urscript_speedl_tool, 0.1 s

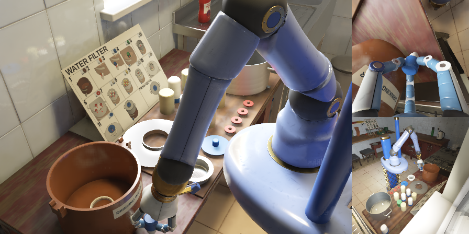R -70 727 506, -25 95 17, -7 16 -98, 31, tips 0 -22 146, 21 12 146, -21 12 146. Base. Camera 805, -1 62 79, 100 1 0

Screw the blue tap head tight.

speedl(in_tool([-0.005, 0.004, 0.002, 0.17, 0.07, 0.63]), a=5)
rq_move(226)
set_thumb([0.000, 0.010, -0.010])
set_index([-0.015, -0.011, -0.010])
set_middle([0.020, -0.011, -0.010])
set_base([0.000, 0.000, 0.00])
